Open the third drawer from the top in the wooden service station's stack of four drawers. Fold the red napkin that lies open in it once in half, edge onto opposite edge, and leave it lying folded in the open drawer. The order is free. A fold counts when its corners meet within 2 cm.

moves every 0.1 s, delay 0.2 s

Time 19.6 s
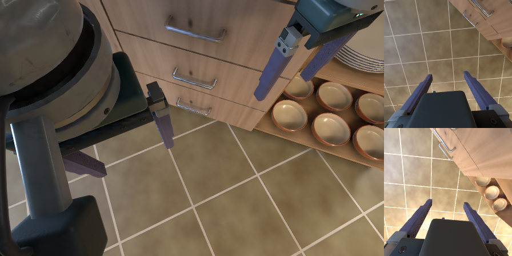C566 R534561296500600500591500541080e582500267 L479558266500600500591500541080e465515215

hold
R500501500 L500501500
R500505500e500505500 L500505500e500505500
R500510500e500510500 L500510500e500510500
R500515500e500516500 L500515499e500516500
R500519500e500519500 L500519500e500520500
R500524500e500523500 L500524500e500522500
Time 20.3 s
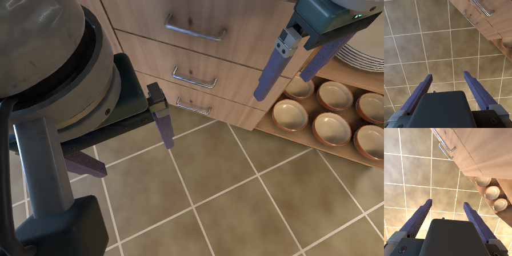C566 R534562296500600500591500541080e582501267 L479558266500600500591500541080e465516215

R500527500e500524499 L500527500e500523499
R500527500e500524499 L500527500e500523499
R500526500e500523499 L500526500e500523499
R500522500e500522500 L500522500e500522500
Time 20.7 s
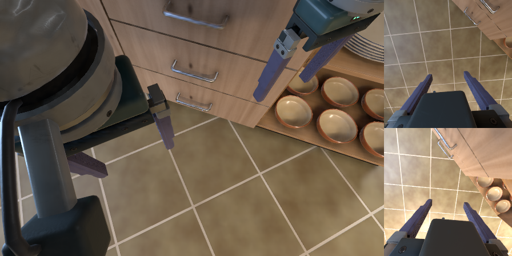C566 R534563296500600500591500541080e582501267 L479560266500600500591500541080e465516214

R500521500e500522500 L500521500e500522500
R500522500e500522500 L500522500e500522500
R500522500e500522500 L500522500e500522500
R500521500e500522500 L500521500e500522500
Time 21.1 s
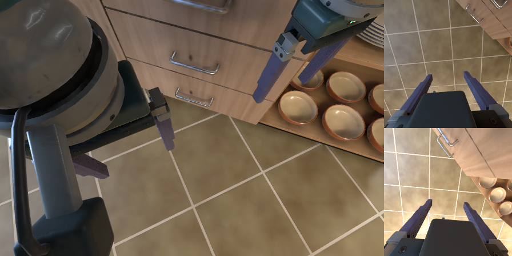C566 R534563296500600500591500541080e582501267 L479560266500600500591500541080e465516214

R500521500e500522500 L500521500e500522500
R500522500e500522500 L500522501e500522501
R500523500e500522500 L500522500e500522500
R500522500e500522500 L500522500e500522500
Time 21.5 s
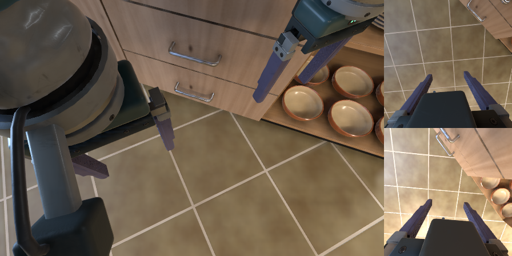C566 R534563296500600500591500541080e582501267 L479560266500600500591500541080e465516214

R500523500e500522500 L500523500e500523500
R500521500e500522500 L500522500e500523500
R500522500e500523500 L500522500e500523500
R500521500e500522500 L500521500e500522500
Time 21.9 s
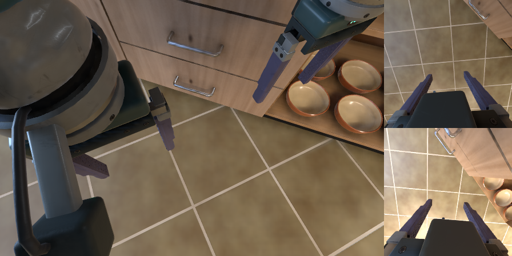C566 R534563296500600500591500541080e582500267 L479560266500600500591500541080e465515214

R500522500e500522500 L500521500e500522500
R500523500e500522500 L500522500e500522500
R500522500e500522500 L500522500e500522500
R500521500e500522500 L500522500e500522500
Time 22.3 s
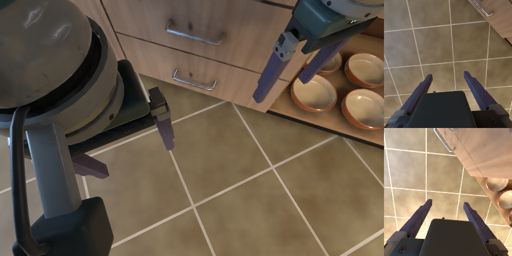C566 R534563296500600500591500541080e582501267 L479560266500600500591500541080e465516214

R500522500e500522500 L500522500e500522500
R500522500e500522500 L500522500e500522500
R500520500e500521501 L500520500e500522501
R500515500e501520502 L500516500e500522502
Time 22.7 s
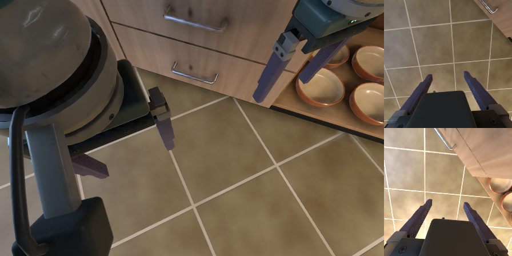C566 R534563296500600500591500541080e582500267 L479560266500600500591500541080e465515214

R500510500e501514501 L500510500e500515502
Re500507500 Le500507501
R500502500
L500501500
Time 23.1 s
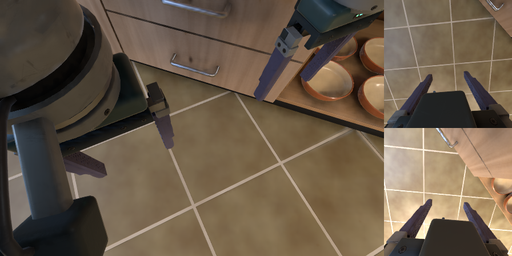C567 R534561296500600500591500541080e582500267 L479558266500600500591500541080e465515215

hold
hold
hold
R499500503502498500500 L496501495
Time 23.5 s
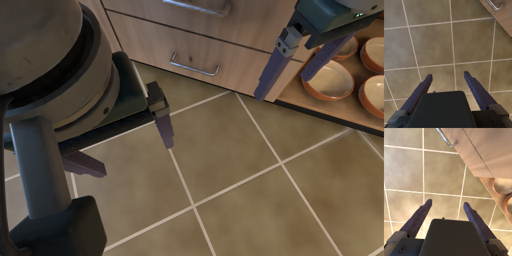C566 R534561296500600500591500541080e582500267 L479558266500600500591500541080e465515215

R496500506504496499494 L491501490e488504491
R493500509508494498500 L484500482e462503489
R490500511510492498489 L479500475e451501486
R488500514512490498500 L474500468e455500477
R487500515514488498484 L473501465
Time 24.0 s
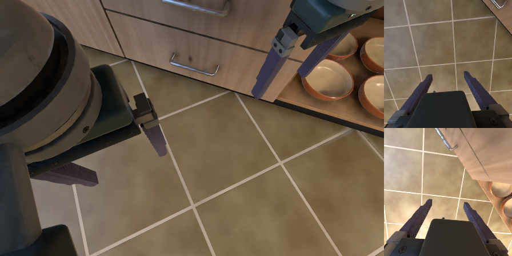C566 R533561298502600508589495546080e580501268 L474558261500600501591500541080e453516211

R488500517516487497500 L472501464
R487499518516487497494 L473500465
R486498519516487497500 L476500471
R485498519516486497495 L482500479
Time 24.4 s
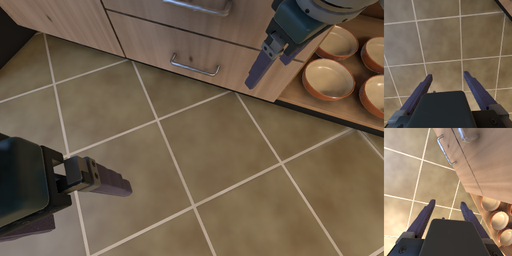C567 R528561305503596527579482558060e577502268 L464558248500600501591500541080e442515197

R486498519515486497500 L490501489
R487498520515487497495
R487498520515487497500
R486498520516486497495 L500500500
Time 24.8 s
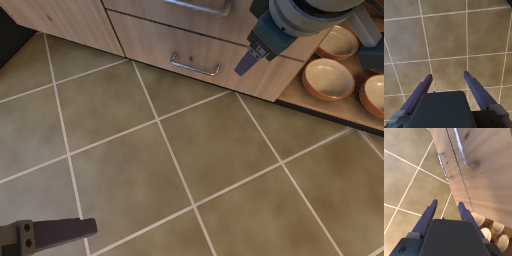C567 R522560312499588547566465566049e575503269 L458558240500600500591500541080e438513190

R486498519516486497500
R485498518516486497495
R485498517515487497500
R486498517515487497500
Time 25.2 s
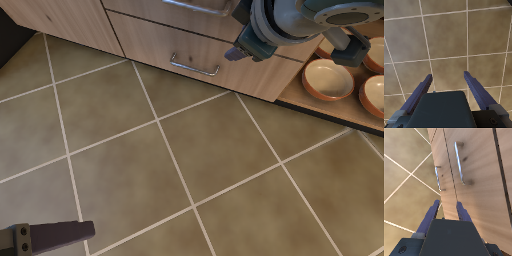C566 R517560320493577564552448568039e574504268 L457558240500600500591500541080e438513190

R486497517515486497500
R486497516516486497500
R486497515516486498500
R486498513515487498497
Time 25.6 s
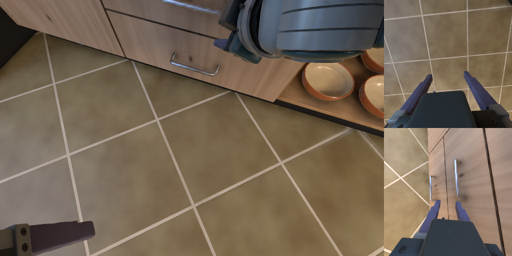C566 R511559327483562576536432564038e572505268 L457558240500600500591500541080e438513190

R486498513514487498497
R486498514514488498497
R489499513512490498500
R491500511508493499500
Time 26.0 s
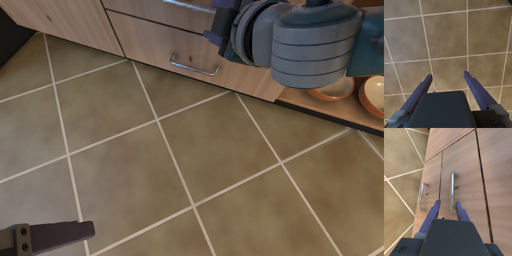C567 R505558333470546583523419554035e570506268 L457558240500600500591500541080e438513190

R494501507504496500500
R497501504502498500500
hold
hold
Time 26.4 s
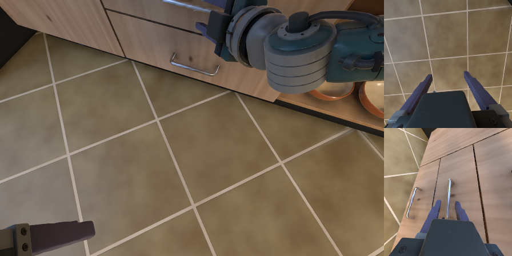C566 R502558337463538585518414547035e568506268 L457558240500600500591500541080e438513190

hold
R499501504
R497503509
R494505514
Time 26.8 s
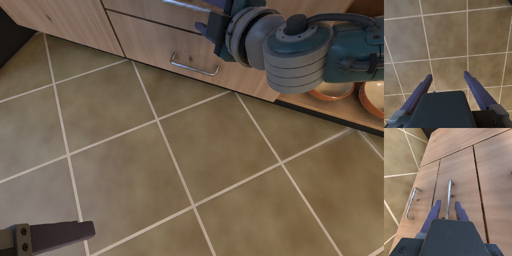C567 R501558337463538585517413547035e568506269 L457558240500600500591500541080e438513190

R493506517500500500497
R493507518
R493507517
R494507513
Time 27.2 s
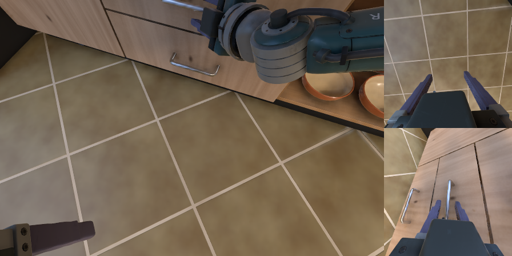C566 R499560344463538585518413546032e562507270 L457558240500600500591500541080e438513190

R495505510
R498503506
hold
R501501500
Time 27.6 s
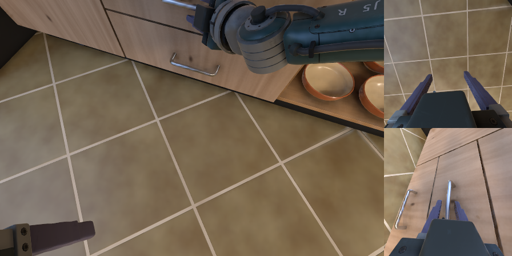C566 R497562348463538585517413546032e557507271 L457558240500600500591500541080e438513190

R501501500499500500468
hold
hold
hold
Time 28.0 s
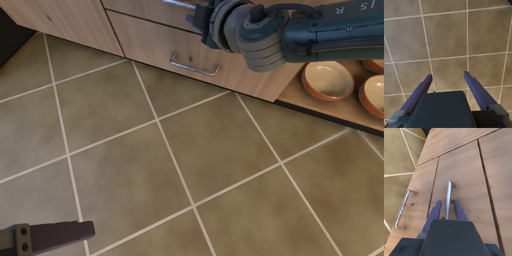C567 R497563348463539584518414547032e557507272 L457558240500600500591500541080e438513190

hold
hold
hold
hold
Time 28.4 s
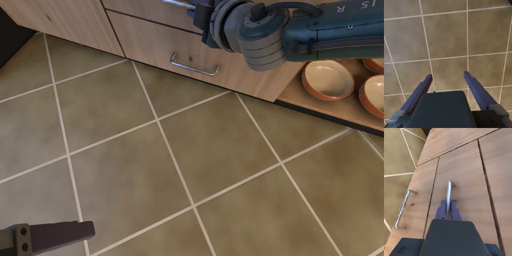C566 R497563348463539584518414547012e557507272 L457558240500600500591500541080e438513190

R499500499
R498500495
R496500490e501500499
R492500480e503502496
R489500470501500500500
R485500460
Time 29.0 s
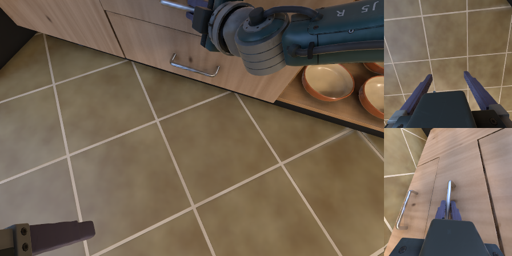C566 R496563345463539584517414547012e557507271 L457558240500600500591500541080e438513190

R483500455
R482500452
R482500451
R482500451
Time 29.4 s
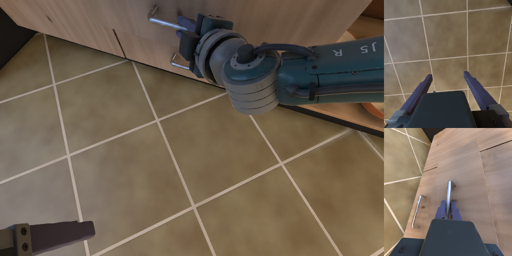C566 R490563329463538585517413547012e558511264 L457558240500600500591500541080e438513190

R482500451
R482500451e490508481
R482500451
R482500451
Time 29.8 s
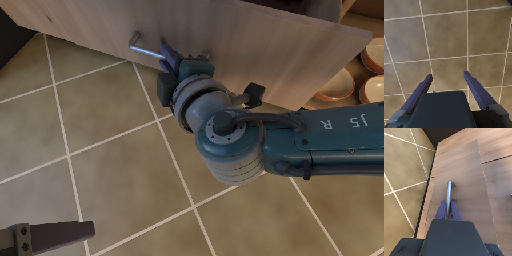C566 R483563310464538585517413546012e554515256 L457558240500600500591500541080e438513190

R483500451
R483500450
R483500450
R483500450
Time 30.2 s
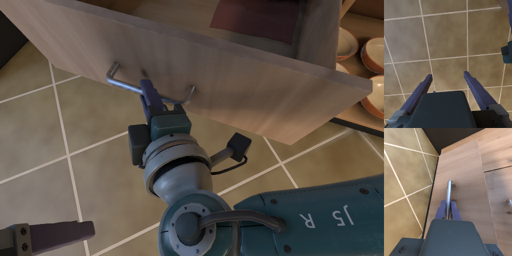C566 R477563294464538585517413546012e550517249 L457558240500600500591500541080e438513190

R484500452
R485500457
R488500463
R492500473
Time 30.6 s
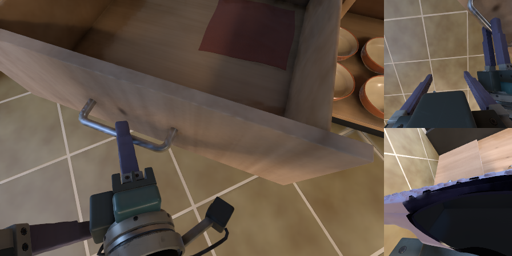C566 R469563274463538585517413546012e540517235 L457558240500600500591500541080e438513190

R494500478
R496500483
R501500499500500500500 L501500499500500500500
hold
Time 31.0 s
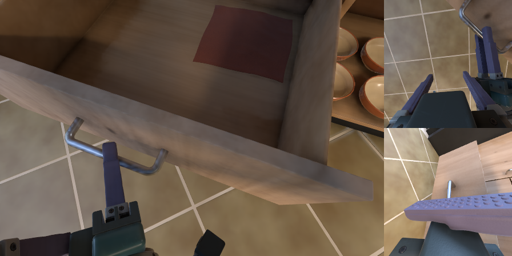C566 R467563269462537585517413546012e538516233 L456558238499600498592501539075e437513189

hold
hold
hold
L497501498
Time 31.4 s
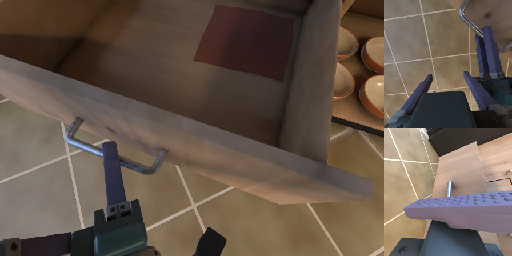C566 R468563270461537584517413546012e539517234 L456558238499600498592502538079e437513189

L490501495
L477502490501499500500
L466503486501498500500
R501500498 L457504481
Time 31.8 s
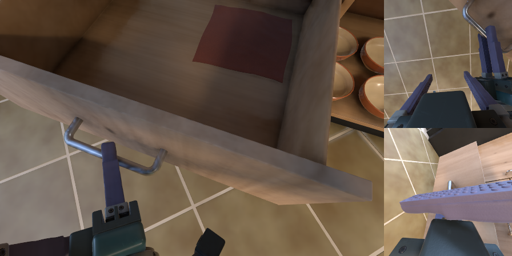C566 R467563270461537584517413546012e538517233 L452558236499600498592501539080e434511186

R500500496 L455504480501499499500
R498500492 L456504481501499500500
R496500488 L460504482501498500500
R496500486 L470503485
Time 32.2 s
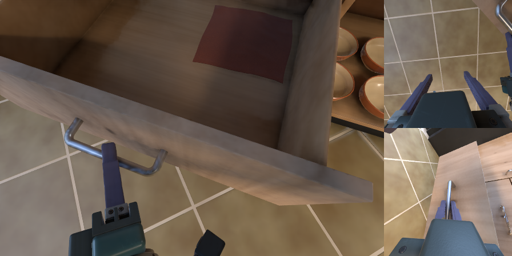C566 R467563269462537585517413546012e538516232 L435560229500600500591500541080e425501174

R497500488 L480502489
L490501495
R500500497
hold
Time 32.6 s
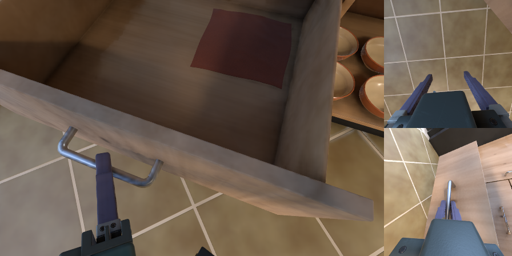C566 R466563265462537585517413546012e536516231 L426561225501600500591499542080e422495170

hold
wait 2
L501500498
hold
hold
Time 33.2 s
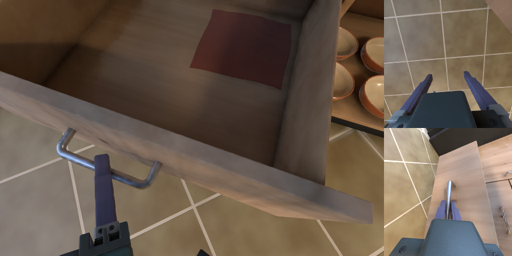C566 R466563265462537585517413546012e536515230 L426561225500600500591500542080e421495170

hold
R501500499500500500520
hold
hold
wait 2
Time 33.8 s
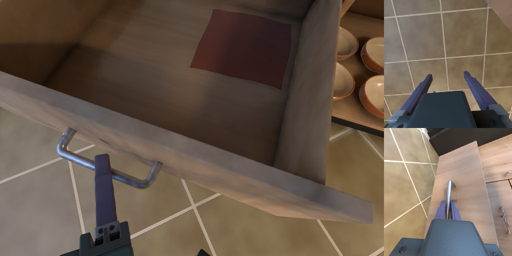C566 R466563265462537585517413546015e536516230 L426561225500600500591500542080e422495170

R499500500
R501499497
R505495491
R512488482499501500500
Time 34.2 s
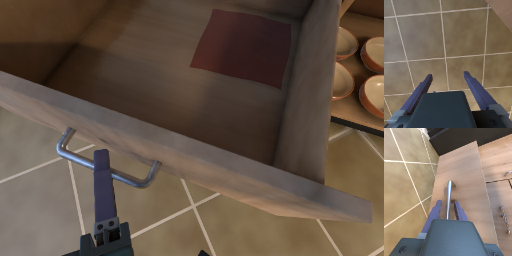C566 R466563265462537585517413546032e536516230 L426561225500600500591500542080e421495170

R520479473
R527471470500502502500
R533465472501502503500
R537461479501503503500
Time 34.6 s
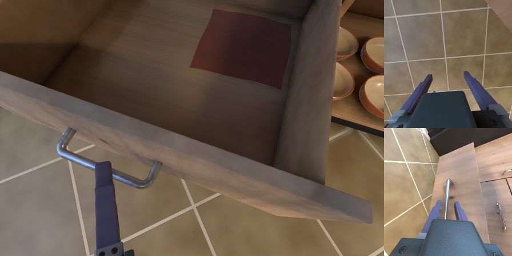C566 R471557257463538585518413547032e544516226 L426561225500600500591500542080e422495170

R540458486502504503500
R543457495503504504500
R544459504504505506500
R544463517504506506500e539492506
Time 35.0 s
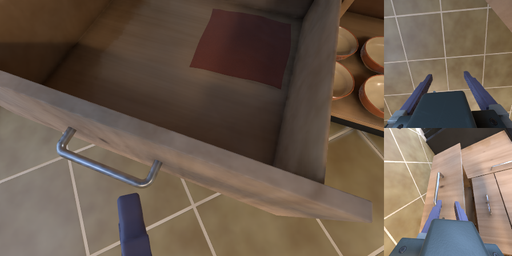C566 R486541249464536586523414546032e559515223 L426561225500600500591500542080e421495170

R543468529504507507500
R539477540503507507500
R533486549501508508500
R526496555498509508500
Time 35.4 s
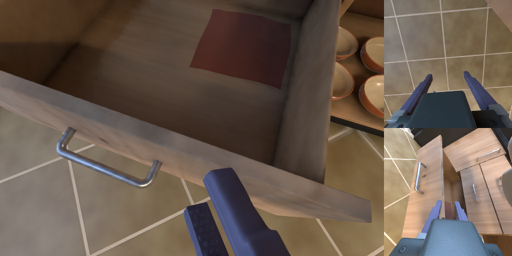C567 R503528256468531590533415541032e574512229 L426561225500600500591500542080e421495170

R520504557495510508500
R515511558491510507497
R510516557488510507500e504495534
R506520555486510507500e499496533
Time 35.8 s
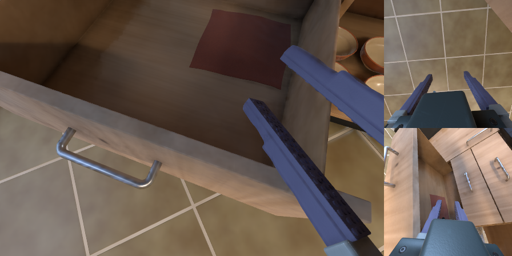C566 R513527277475532592546421540032e581509241 L426561225500600500591500542080e421495170

R502523552484511507500e494497530
R499524546483510506493e490499525
R497524540482510506500
R495523536482509506500
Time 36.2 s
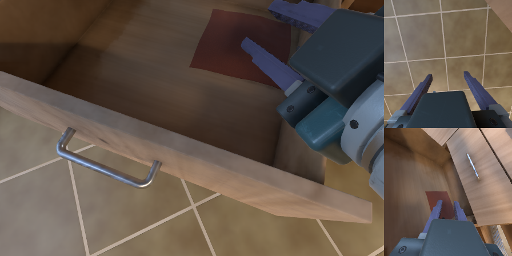C566 R516534297483545588558432546029e581508250 L426561225500600500591500542080e421495170

R494522531482509505500
R493522527481509505497
R492522523481509505500
R491521519481508504500
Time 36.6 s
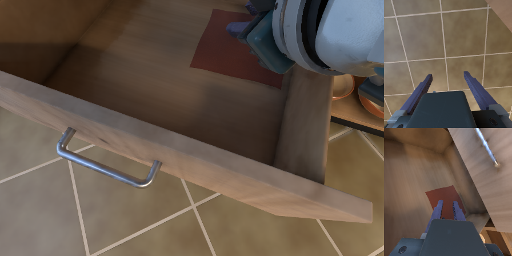C566 R514544313491566575570451552021e573509260 L426561225500600500591500542080e421495170

R490520515482508504500
R489519512482508504500
R488519510481508504500
R488519507481507504500
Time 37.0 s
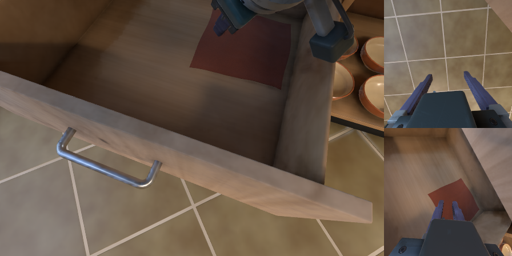C566 R510553320494582556579469553021e563509266 L426561225500600500591500542080e421495170

R487519504481507504500
R487518500482507504500
R487518498483507503500
R489517496486506502500
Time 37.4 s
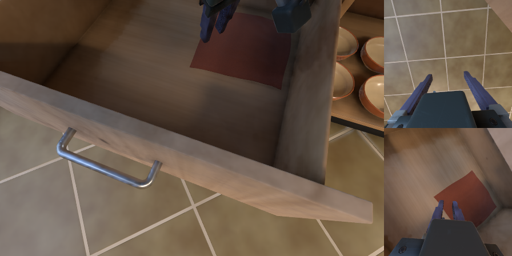C566 R505561323494594533586488550021e553507272 L426561225500600500591500542080e421495170

R492515495490504502500
R496511496494502501500
hold
hold
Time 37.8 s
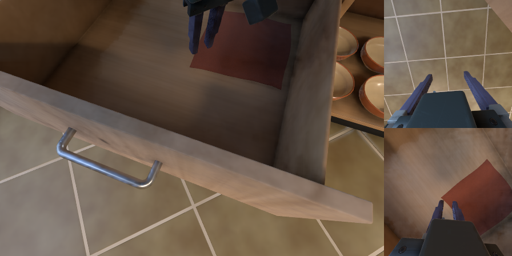C566 R501566322493598518589498545021e547506274 L426561225500600500591500542080e422495170

hold
R499507501
R498514502500499500500
R498519502
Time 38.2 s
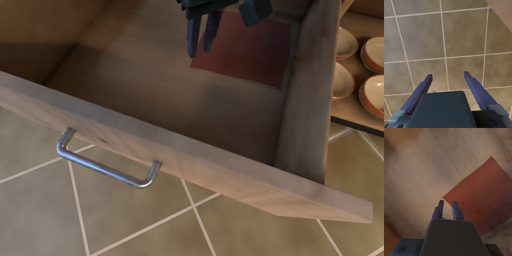C566 R501569321493599515589499545021e545505274 L426561225500600500591500542080e421495170

R498520502501499501500
R499518501501499501500
R500514500
R500507500
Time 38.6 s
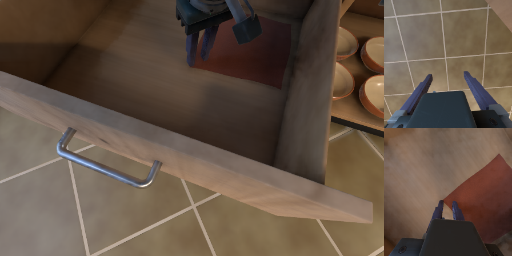C566 R500575322492598516589500546021e543505274 L426561225500600500591500542080e421495170

hold
hold
R500503499500500500492
hold
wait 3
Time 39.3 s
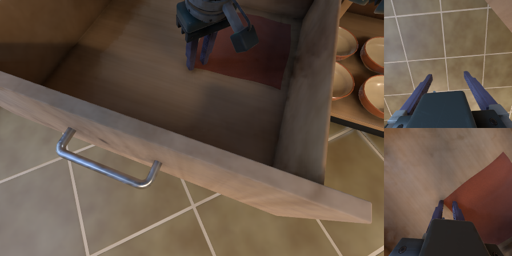C566 R500578322492598516589499546021e542505274 L426561225500600500591500542080e421495170

hold
hold
hold
hold
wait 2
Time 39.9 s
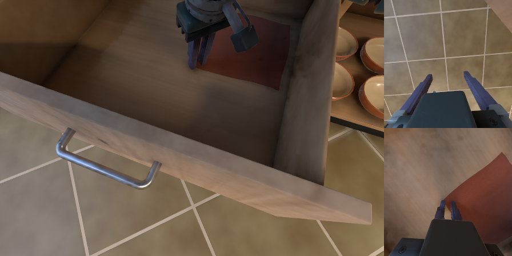C566 R500578322492598516589499547013e542505274 L426561225500600500591500542080e421495169

R499502498499500500497
R499502498499500500493
hold
R500503498500500501510
hold
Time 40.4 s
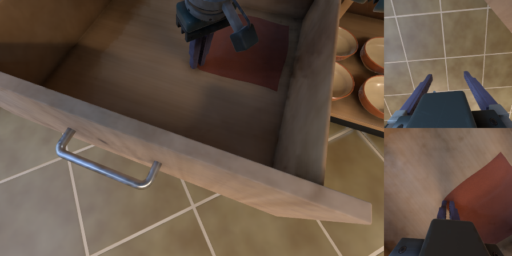C566 R500578322493598516588499547003e541505274 L426561225500600500591500542080e421495169

hold
hold
hold
hold
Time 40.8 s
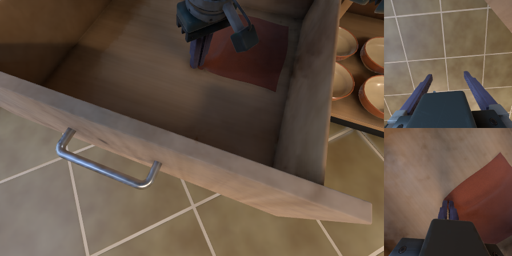C566 R500578322492598516588500547006e542505274 L426561225500600500591500542080e421495169

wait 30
R502503499500500499493
R502503499500500499493
R502503498500500500493
hold
